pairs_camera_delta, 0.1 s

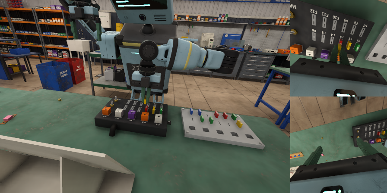R -273 -280 613, -6 90 44, 98 12 -12, 110. L 2 14 572, -5 89 45, 99 12 -13, 8. Base. Camera 371, 6 -90 -44

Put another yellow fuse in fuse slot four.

R: position x=+0 y=+0 z=+0 rotation rx=+0.0 ry=+0.0 rz=+0.0 | L: position x=-25 y=+5 z=+5 rotation rx=-0.1 ry=+0.0 rz=+0.2 grip=-8 | base forward=+0 left=+0 turn_left=+0.0
